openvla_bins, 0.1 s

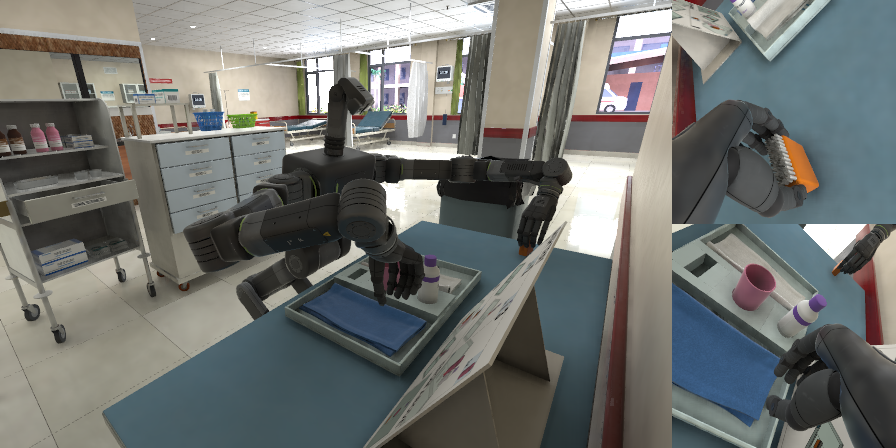R 98 132 639, 3 94 34, 63 -28 72, 21, tips 15 28 125, 21 65 125, 4 65 125, -13 65 122, -27 67 109. L 594 47 1044, 2 94 34, 75 -24 62, 54, tips 15 -15 124, 21 -83 125, 4 -84 125, -12 -79 122, -28 -81 109. Base. Camera 465, -3 -94 -34

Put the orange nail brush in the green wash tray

128 128 128 128 128 128 57 128 128 128 128 128 128 128 128 128 128 128 128 128 128 128 128 120 125 128 128 128 103 128 129 128 128 128 128 128 128 128 128 128 128 128 128 128 128 128 128
